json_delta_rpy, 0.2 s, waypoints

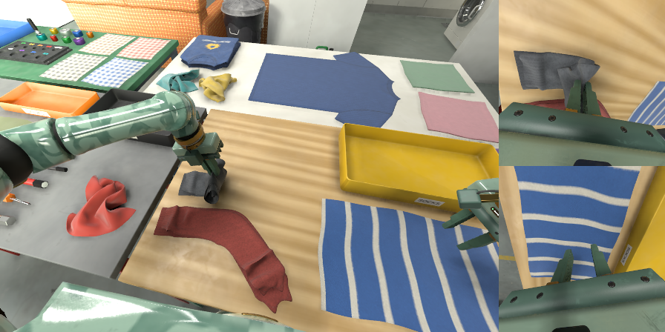R 353 -375 982, 0 0 -100, 95 31 0, 33. L 463 173 925, 1 -28 -96, 2 -96 28, 6. Base. Head 10 52. Camera 127 13 1405, 61 11 -79, 17 -99 0

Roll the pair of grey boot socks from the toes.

{"right": {"position": {"x": 0.0, "y": -0.1, "z": 0.0}, "rotation": {"roll": -0.2, "pitch": 0.0, "yaw": 0.0}}, "left": {"position": {"x": -2.2, "y": 15.1, "z": -0.9}, "rotation": {"roll": -7.1, "pitch": -0.1, "yaw": 2.0}, "grip": 0.04}, "base": {"forward": 0.2, "left": 0.0, "turn_left": 0.0}}
